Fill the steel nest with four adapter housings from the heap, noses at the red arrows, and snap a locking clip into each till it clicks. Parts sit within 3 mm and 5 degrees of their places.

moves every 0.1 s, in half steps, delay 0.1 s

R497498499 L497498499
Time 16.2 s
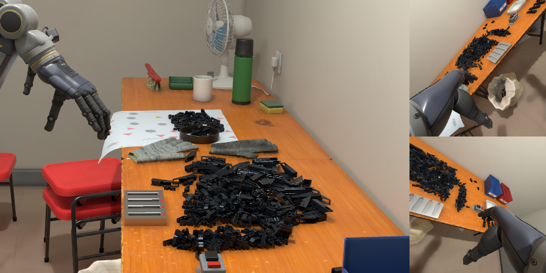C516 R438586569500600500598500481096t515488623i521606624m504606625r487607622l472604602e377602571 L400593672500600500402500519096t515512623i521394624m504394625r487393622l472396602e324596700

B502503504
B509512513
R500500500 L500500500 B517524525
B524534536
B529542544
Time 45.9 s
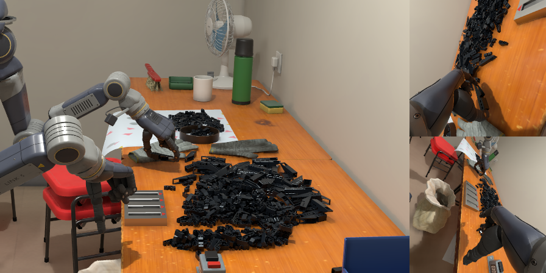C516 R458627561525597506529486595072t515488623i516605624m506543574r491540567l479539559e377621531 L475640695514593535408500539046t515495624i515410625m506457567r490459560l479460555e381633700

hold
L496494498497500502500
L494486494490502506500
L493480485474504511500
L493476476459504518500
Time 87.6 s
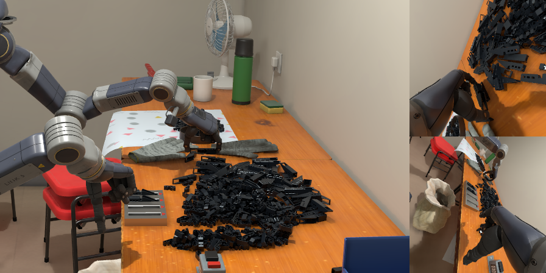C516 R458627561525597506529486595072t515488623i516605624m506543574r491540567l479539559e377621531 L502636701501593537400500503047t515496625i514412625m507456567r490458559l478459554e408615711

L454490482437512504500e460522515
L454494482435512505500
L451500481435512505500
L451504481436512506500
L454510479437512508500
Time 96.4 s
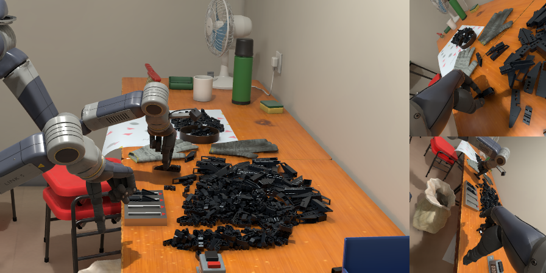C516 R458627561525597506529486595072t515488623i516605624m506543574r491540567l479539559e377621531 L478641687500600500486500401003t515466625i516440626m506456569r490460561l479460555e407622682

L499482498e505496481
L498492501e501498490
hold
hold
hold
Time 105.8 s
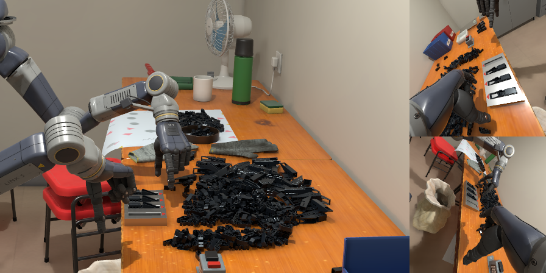C516 R458627561525597506529486595072t515488623i516605624m506543574r491540567l479539559e377621531 L481636643494600495456501590058t515503624i515404625m506457574r490460566l479461559e410619689

L541498602497468507500
L543500600497468507500
L541502602497468507500
L540500604496468505500
L539498605498468504500
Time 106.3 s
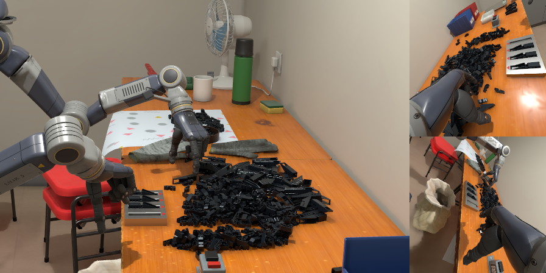C516 R458627561525597506529486595072t515488623i516605624m506543574r491540567l479539559e377621531 L493636671490599489431501572058t515503624i515404625m506457574r490460566l479461559e412616697

L538496604498468504500
L539496603495468503500
L540498604495466503500
L540502607495468503500
L538508604495468503500
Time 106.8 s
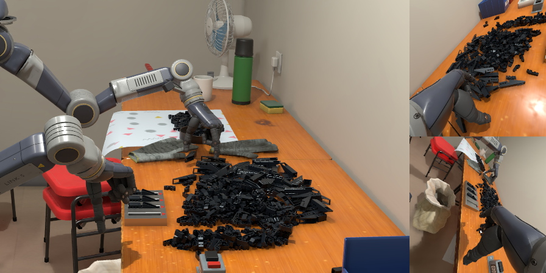C516 R458627561525597506529486595072t515488623i516605624m506543574r491540567l479539559e377621531 L504636699490598481412500548058t515503624i515404625m506457574r490460566l479461559e417608706

L532516591497472502500
L526522573497476502500
L518520545498484501500
L509516523
L502508508501498497500
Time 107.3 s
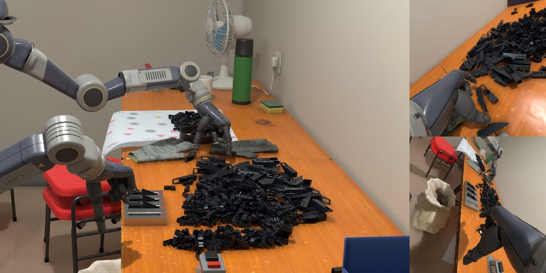C516 R458627561525597506529486595072t515488623i516605624m506543574r491540567l479539559e377621531 L511641716491597476405499532058t515503624i515404625m506457574r490460566l479461559e420600711

hold
L497500499
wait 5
L499498498
hold
hold
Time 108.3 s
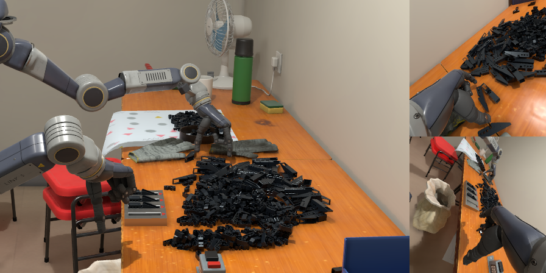C516 R458627561525597506529486595072t515488623i516605624m506543574r491540567l479539559e377621531 L511641716492597476405500531058t515503624i515404625m506457574r490460566l479461559e420600711

L497498499
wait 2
L497504499
L497510499
L497518499501500502500
L499520498
L499516498
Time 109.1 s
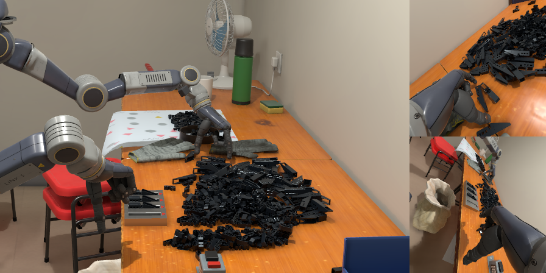C516 R458627561525597506529486595072t515488623i516605624m506543574r491540567l479539559e377621531 L511644716491597477405499531058t515503624i515404625m506457574r490460566l479461559e420600711

L497512499
hold
hold
hold
Lt500493500i500506500
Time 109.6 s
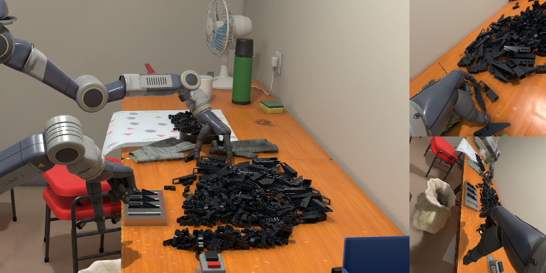C516 R458627561525597506529486595072t515488623i516605624m506543574r491540567l479539559e377621531 L511647715492597477405499531058t515503624i515404625m506457574r490460566l479461559e420601711

hold
Lt500493500i500506500
Lt500498500i500502500
Lt500493501i500507501m500500499r500500499l500500499
Lt500492501i500507501m500500497r500500497l500500497
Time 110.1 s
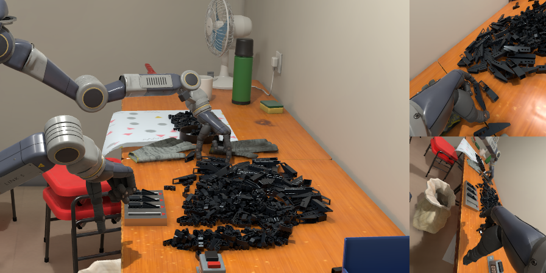C516 R458627561525597506529486595072t515488623i516605624m506543574r491540567l479539559e377621531 L511647715492597477405499531048t515496624i515410625m506457574r490460566l479461559e420601711

Li500507500
L498492501m500500497r500500497
L498482501m500500497r500500497l501499498
L498470501m500500497l501499498
L497468499m500500497r500499498
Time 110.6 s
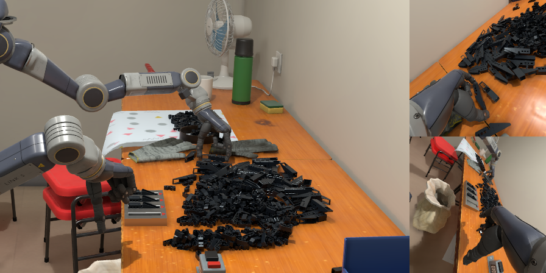C516 R458627561525597506529486595072t515488623i516605624m506543574r491540567l479539559e377621531 L511643716492597477405499531046t515495625i515412625m506456569r490460561l479460555e420600711

L499472498r500499498l500499498
L497482499
L497490499
hold
hold
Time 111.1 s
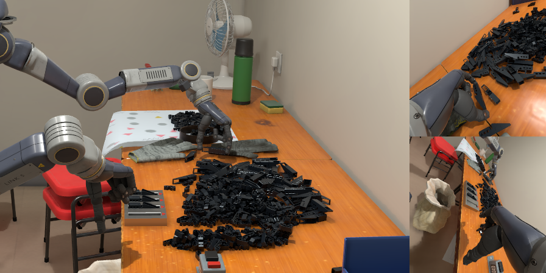C516 R458627561525597506529486595072t515488623i516605624m506543574r491540567l479539559e377621531 L511639715492597477405499531046t515495625i515412625m506456567r490459559l479459553e420600711

L496492498502502499500
L494484494503504498500
L484476486511512495500
L475472475522522489500
L464478464530530484500
L453484458535538481500
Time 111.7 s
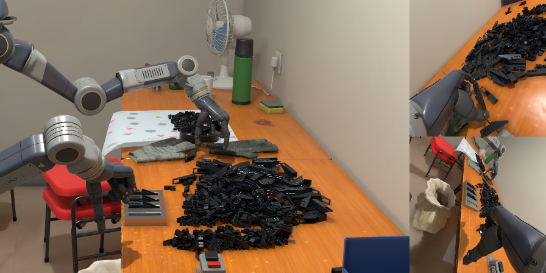C516 R458627561525597506529486595072t515488623i516605624m506543574r491540567l479539559e377621531 L507634712496599490409500542046t515495625i515412625m506456567r490459559l479459553e416607709

L447492455535542476500e451556493
L445496456534542472500
L444500459533542470500
L445504461530542468500
L445506461527542464500
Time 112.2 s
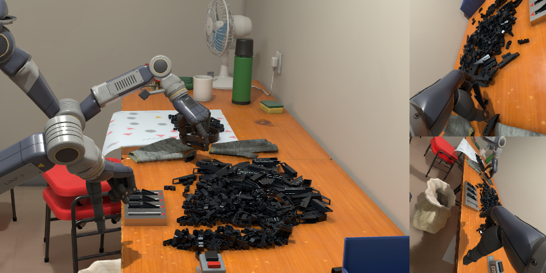C516 R458627561525597506529486595072t515488623i516605624m506543574r491540567l479539559e377621531 L494633701523595520433501574046t515495625i515412625m506456567r490459559l479459553e400623705

L447508462525540464500
L448514464520540464500
L450520468516538465500
L461530475512528469500
L473538483508520479500
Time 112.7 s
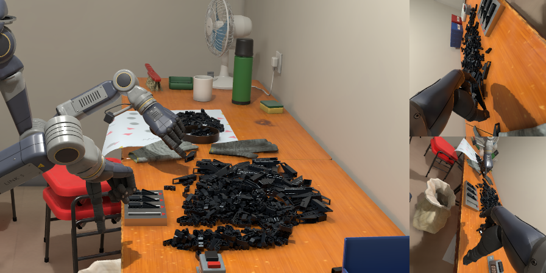C516 R458627561525597506529486595072t515488623i516605624m506543574r491540567l479539559e377621531 L482636691561576522464502593046t515495625i515412625m506456567r490459559l479459553e378635696

L486542492504512491500
L495542499501504497500
L497534499
L498520501
L498512501
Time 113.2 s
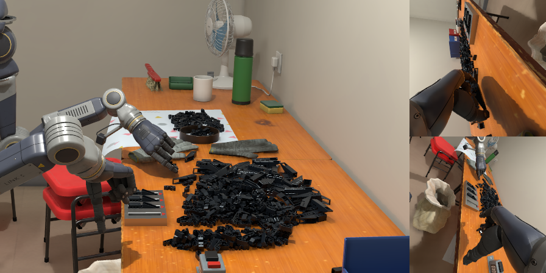C516 R458627561525597506529486595072t515488623i516605624m506543574r491540567l479539559e377621531 L480646689568571519471502596046t515495625i515412625m506456567r490459559l479459553e371637692

hold
L498500501
L498500501
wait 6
Lt500497500i500503500
Lt499500500i500501500
Lt500502500i500499500
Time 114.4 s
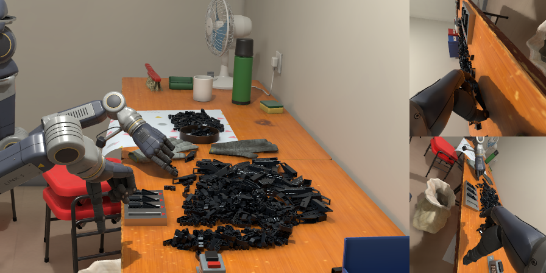C516 R458627561525597506529486595072t515488623i516605624m506543574r491540567l479539559e377621531 L480647690568571519471502596046t515495625i515411625m506456567r490459559l479459553e371637692

Lt500503500i500497500
L498500501t500504500i500496500
Lt500507500i500492500m500500502r500500502l500500501
Lm500500504r500500503l500500503
Lm500500505r500500504
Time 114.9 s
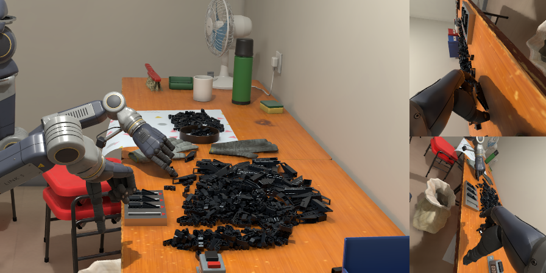C516 R458627561525597506529486595072t515488623i516605624m506543574r491540567l479539559e377621531 L480648690568571519471502596054t514501625i515406625m506456567r490459559l479459554e371637692

Lt501500500m500500504r500499503
Lm500500503r500500502l500500502
L498494501r500500502
L498486501i500501501
L498478501499496503500m500500501r500500502l500501501
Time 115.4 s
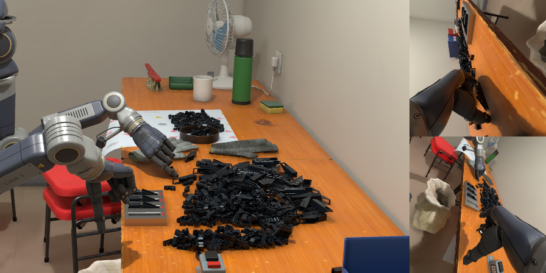C516 R458627561525597506529486595072t515488623i516605624m506543574r491540567l479539559e377621531 L480647690568571519471502596059t515503625i515402625m506457574r490459564l478459558e371637692

L498474501497486507500r500501501
L501476497494472513500
L503482498491456520500l501501501
L505488497487446524500
L503490498482442525500
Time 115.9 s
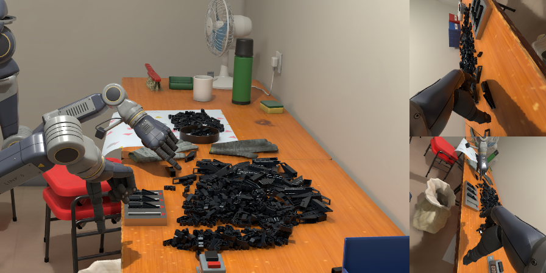C516 R458627561525597506529486595072t515488623i516605624m506543574r491540567l479539559e377621531 L480642690552580531447502585058t515503625i515403626m506457574r490460566l478461559e376635693

L504492500479442522500
L504492502477442519500
L504492502475442517500
L504490502474442516500
L502492503472442512500
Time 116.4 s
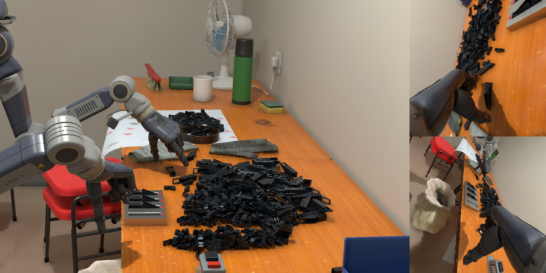C516 R458627561525597506529486595072t515488623i516605624m506543574r491540567l479539559e377621531 L480640690517594531410501545058t515503625i515403626m506457574r490460566l479461559e387633693

L502492503470442509500
L500494504470442504500
L499494505471442502500
L498494504472448501500
L499494503478460499500
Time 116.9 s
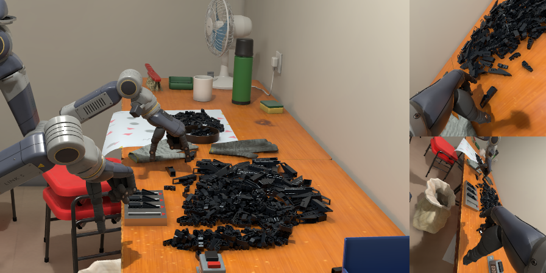C516 R458627561525597506529486595072t515488623i516605624m506543574r491540567l479539559e377621531 L480639690501599510400501496058t515503625i515403626m506457574r490460566l479461559e391631691

L499498503487476498500
L498498501496490498500
hold
L498498501500500500500
L498500501
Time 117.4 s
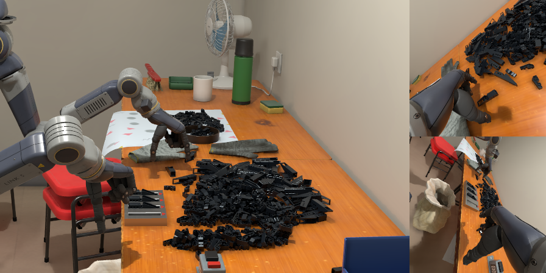C516 R458627561525597506529486595072t515488623i516605624m506543574r491540567l479539559e377621531 L480638689500600500403500475058t515503625i515403626m506457574r490460566l479461559e391631690

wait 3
L498500501t500493500i501506500
L498502501t500489500i501510500
L497504502t500489499i500509499
L497506502t500490499i500508499
L498508501t500489500i500510500
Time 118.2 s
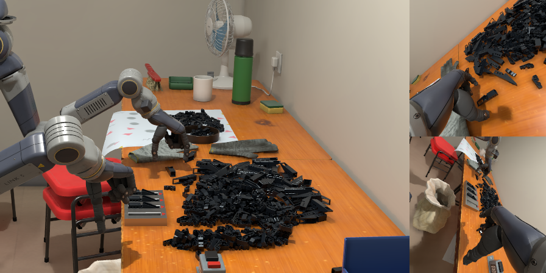C516 R458627561525597506529486595072t515488623i516605624m506543574r491540567l479539559e377621531 L480639689500600500403500476042t515492624i515413626m506457574r490460566l479461559e391631690

L498510501t500488500i500512500
L498518501t500490500i500512500
L498524501t500491500i500512500
L498522501t500493500i500505500
L498514501t500498500i500505500
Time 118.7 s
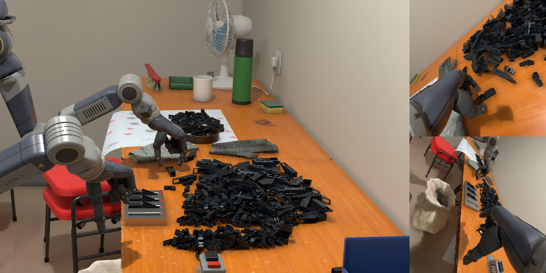C516 R458627561525597506529486595072t515488623i516605624m506543574r491540567l479539559e377621531 L480644689500600500403500476019t515477624i515430626m506457574r490460566l479461559e388633690

L498506501t500497500
L498502501t500499500i500505499
Lt501493499i501509498m500500498r500499498l500500499
Lt500499500i500502500m500499500r500499500l500500501
Lt500497500i500501500m500500501r500500501
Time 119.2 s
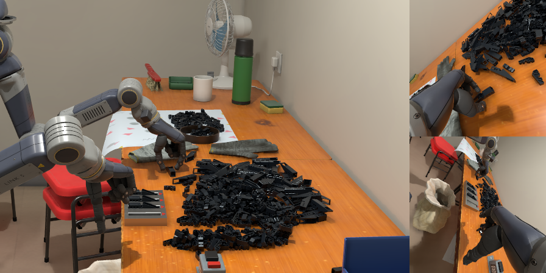C516 R458627561525597506529486595072t515488623i516605624m506543574r491540567l479539559e377621531 L480646689500600500403500476009t516472624i516438624m506457573r490460565l479461559e387633689

Lt499498501i499501501m500500501l500500501
Lt500496500
Lt500496500i500504500
Lt500495500i501504500
Lt500496499i501504499m500500499r500500499l500500499
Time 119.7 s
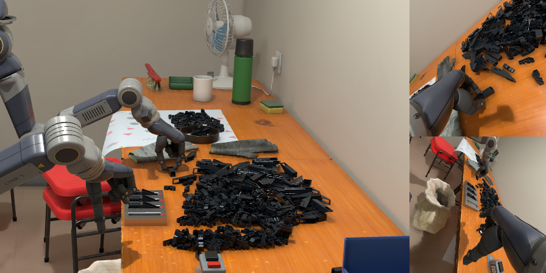C516 R458627561525597506529486595072t515488623i516605624m506543574r491540567l479539559e377621531 L480646689500600500403500476006t515469624i515439625m506457574r490460566l479461560e387633689

L498498501t500495499i501504499m500500497r500500497l501500497
L498494501t500494498i500506498
L498488501m500500497r500500497l501500497
L498478501m500500497r500500497
L497468499m500500497l500499498
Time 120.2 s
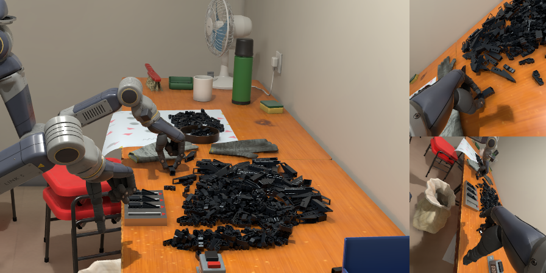C516 R458627561525597506529486595072t515488623i516605624m506543574r491540567l479539559e377621531 L480644690500600500403500476003t515467624i516440625m506456571r490460563l479461557e389632690

L497470499
L498476501m500500498r499499499l500499499
L498488501
hold
hold
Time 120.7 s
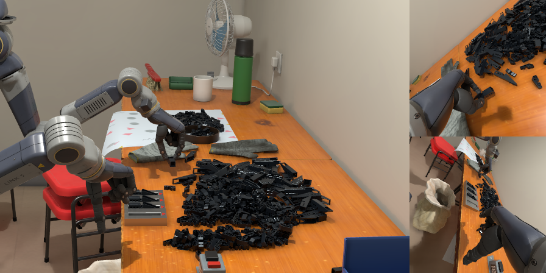C516 R458627561525597506529486595072t515488623i516605624m506543574r491540567l479539559e377621531 L480638689500600500403500476003t515467624i516440625m507456568r490459561l479460555e391631690

L498498501
L498496497
L496494486499508503500
L494490466499520503500
L492486437499536503500
L491484412499550503500
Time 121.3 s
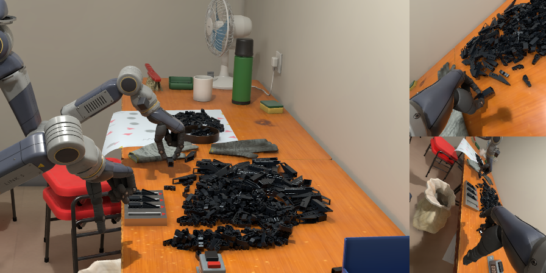C516 R458627561525597506529486595072t515488623i516605624m506543574r491540567l479539559e377621531 L479636681498600500400498490003t515467624i516440625m507456568r490459561l479460555e393631690

L488490397500558504500
L487496391500560507500
L485500392500562507500
L485500392500562504500
L485498392500562504500
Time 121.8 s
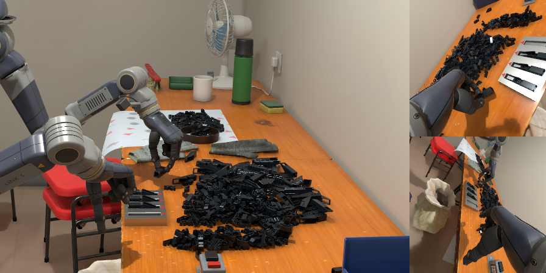C516 R458627561525597506529486595072t515488623i516605624m506543574r491540567l479539559e377621531 L476635652494600503411493546003t515467624i516440625m507456568r490459561l479460555e400627687

L488498392502562503500
L488498392502562503500
L485500392502562503500
L485500392502562503500t502495499r500499499l500500499
L485502392502560503500
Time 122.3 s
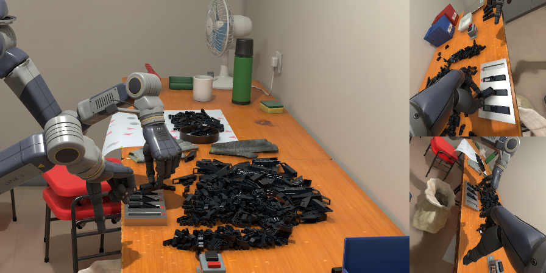C516 R458627561525597506529486595072t515488623i516605624m506543574r491540567l479539559e377621531 L473635622493599511453488587003t515467624i516440625m507456568r490459560l479460555e412618679

L486508401503556501500
L487514417502548499500
L490514445500532500500
L492510472500516500500
L496504490
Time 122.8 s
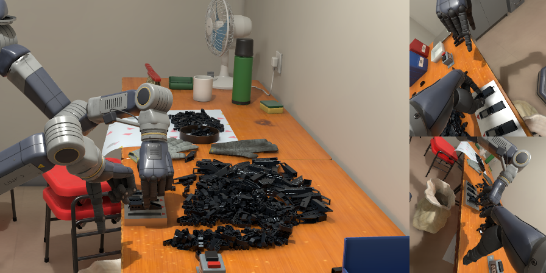C516 R458627560525597506529486595072t515488623i516605624m506543574r491540567l479539559e377621531 L470638603497599515488485598003t516467624i516441625m507456568r490459560l478460554e418610669

hold
hold
Lt500495499
hold
hold
hold
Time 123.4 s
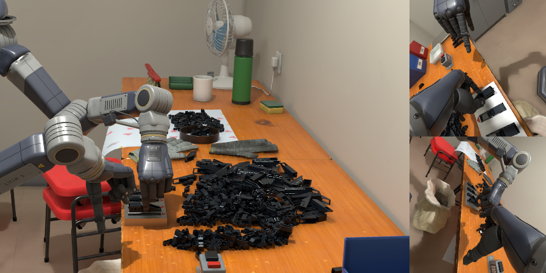C516 R458627561525597507529486595072t515488623i516605624m506543574r491540567l479539559e377621532 L470639603497599515488485598003t516467625i516441625m507456568r490459560l478460554e418610669

L497504502502508496500
L497506502506514494500
L497506502504510495500
L498504501
L498506501
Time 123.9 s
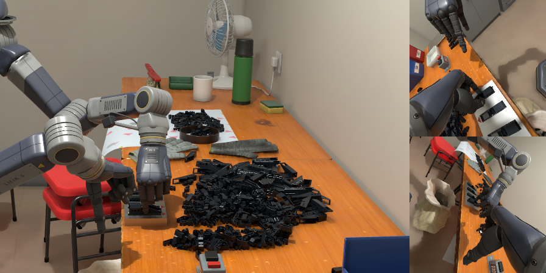C516 R458627561525597507529486595072t515488623i516605624m506543574r491540567l479539559e377621531 L470640603501598517494483598003t516467625i516441625m507456568r490459560l478460554e418610668

L498506501
hold
L496502500
L496502500494500501500
L497502502488500503500
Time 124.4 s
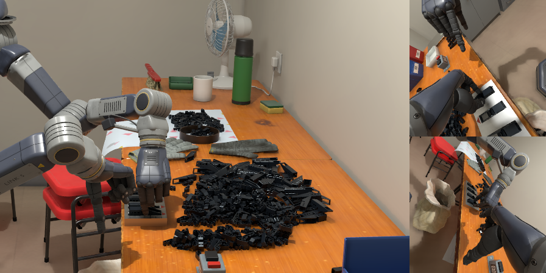C516 R458627561525597506529486595072t515488623i516605624m506543574r491540567l479539559e377621532 L470641603501599517494483598003t516467625i516441625m507456568r490459560l478460554e417611669

L499500505482500502500
L500500507479500501500t499494499i501505499
L498500508482500502500
L498500508488500500500
L499500505493500500500
